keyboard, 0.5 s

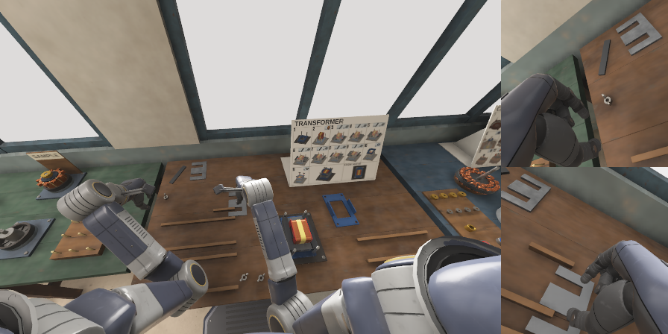R -50 585 349, -22 98 -2, -8 0 100, 22, tips 15 21 124, 15 73 126, 6 43 74, -10 41 66, -21 39 60. L -360 523 291, 0 100 -1, 26 0 -97, 17, tips 15 -24 124, 15 -69 125, 7 -43 74, -10 -40 66, -21 -39 59. Base. Camera 1455, 0 76 65, 100 0 0

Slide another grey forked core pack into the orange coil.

R> a4 f13 w2 k1 L> x1
